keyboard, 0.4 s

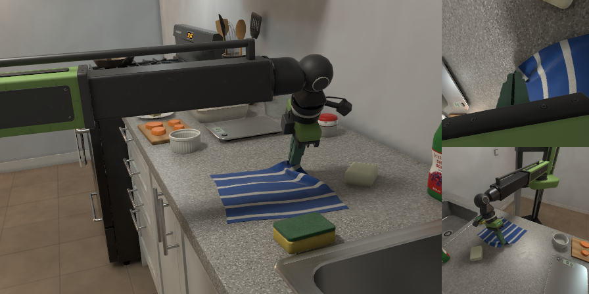R 158 392 1003, -7 87 48, 13 49 -86, 2. Camera 435, -2 33 94, 100 5 0

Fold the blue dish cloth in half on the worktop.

> a23 r10 s85 i4 j1 z3
